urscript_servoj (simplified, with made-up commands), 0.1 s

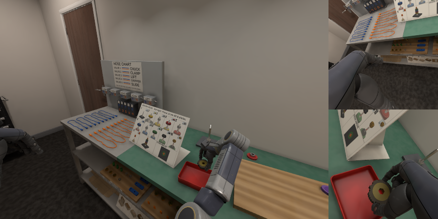R joints -18 64 55 78 -22 -92 -36, 624 -249 105, -1 18 -98, 100 6 0, 33, tips 15 14 124, 15 79 125, 6 44 63, -10 42 56, -22 41 51. L joints 64 89 -32 100 76 -115 24, 429 342 331, 0 0 -100, -100 0 0, 96, tips 15 12 123, 21 -106 124, 4 -106 125, -13 -107 122, -28 -104 102. Torso joints 544. Base. Camera 127 -7 594, 93 -9 -37, -9 -100 0
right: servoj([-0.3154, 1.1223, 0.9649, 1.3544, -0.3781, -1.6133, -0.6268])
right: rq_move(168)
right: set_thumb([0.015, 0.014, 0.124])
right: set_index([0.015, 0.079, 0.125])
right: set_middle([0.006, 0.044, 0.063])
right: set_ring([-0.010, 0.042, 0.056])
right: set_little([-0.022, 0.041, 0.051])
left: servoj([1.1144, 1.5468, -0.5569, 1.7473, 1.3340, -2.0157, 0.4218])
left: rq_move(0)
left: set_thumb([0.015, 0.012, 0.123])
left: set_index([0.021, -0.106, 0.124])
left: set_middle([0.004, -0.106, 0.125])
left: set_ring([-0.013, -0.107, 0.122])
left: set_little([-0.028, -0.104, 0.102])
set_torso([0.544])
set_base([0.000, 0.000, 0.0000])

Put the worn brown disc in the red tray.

right: servoj([-0.3564, 1.0970, 0.9689, 1.3555, -0.3447, -1.6057, -0.6545])
right: rq_move(209)
right: set_thumb([0.017, 0.038, 0.119])
right: set_index([0.018, 0.054, 0.121])
right: set_ring([-0.011, 0.043, 0.056])
right: set_little([-0.021, 0.041, 0.052])
left: servoj([1.1149, 1.5442, -0.5577, 1.7501, 1.3330, -2.0147, 0.4222])
set_torso([0.545])
